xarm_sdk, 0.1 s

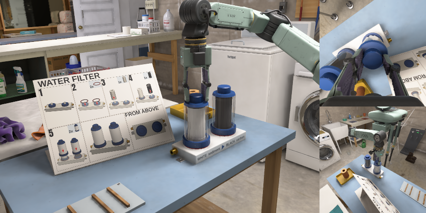R 573 251 1001, 0 0 -100, 50 86 0, 43. Camera -40 890 1264, 74 -59 -32, -64 -77 -5
arm.set_servo_cartesian([572.9, 251.1, 1001.3, -180.0, -0.2, 149.7])
arm.set_gripper_position(303)

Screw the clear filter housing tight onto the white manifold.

arm.set_servo_cartesian([573.4, 250.1, 1001.5, -179.9, -0.1, 142.7])
arm.set_gripper_position(252)
